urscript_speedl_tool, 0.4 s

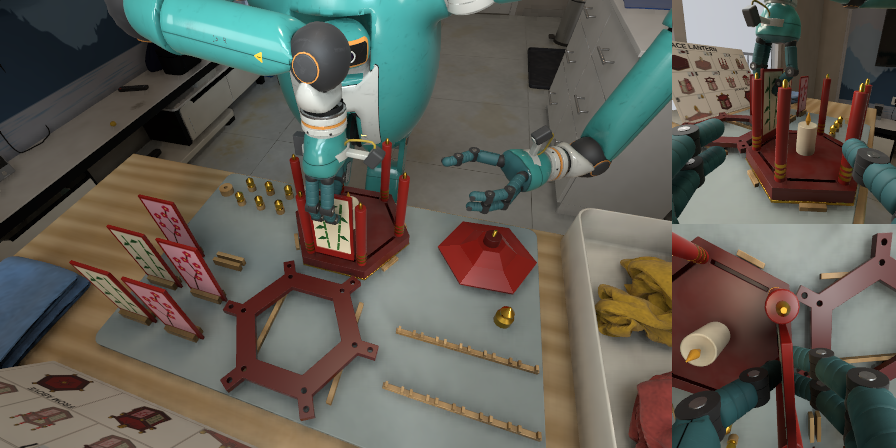R -35 396 387, -2 100 -7, -33 -7 -94, 0, tips 0 -8 145, 12 8 146, -12 8 146. L 194 405 456, -98 0 -19, -19 0 98, 89, tips 0 54 145, 12 -53 146, -12 -53 147. Base. Camera 1340, -5 74 67, 100 7 0

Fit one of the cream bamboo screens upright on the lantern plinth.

speedl(in_tool([-0.001, 0.000, 0.006, 0.00, 0.00, 0.00]), a=5) # right
rq_move(254) # right
set_thumb([0.000, 0.000, 0.000]) # right
set_index([0.000, 0.000, 0.000]) # right
set_middle([0.000, 0.000, 0.000]) # right
speedl(in_tool([0.000, 0.000, 0.000, 0.00, 0.00, 0.00]), a=5) # left
rq_move(74) # left
set_thumb([0.000, 0.000, 0.000]) # left
set_index([0.000, 0.000, 0.000]) # left
set_middle([0.000, 0.000, 0.000]) # left
set_base([0.000, 0.000, 0.000])
